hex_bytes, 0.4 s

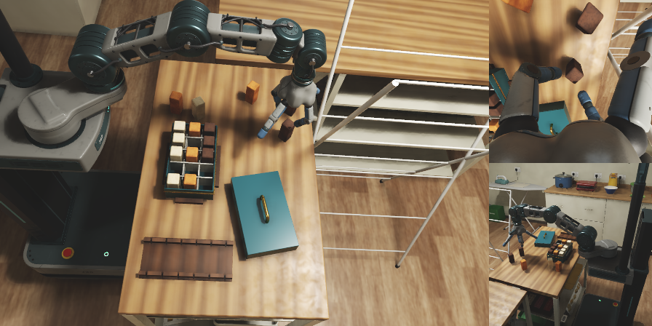R 222 890 674, -1 100 0, 70 0 -71, 50, tips 0 -34 158, 124 0 138, 0 34 158, -125 0 138. Base. Camera 1011, 9 87 49, 100 -10 0

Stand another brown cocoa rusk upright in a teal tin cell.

82A80981B8027FB7E2B0D800800800800800800800800800800800800800800800
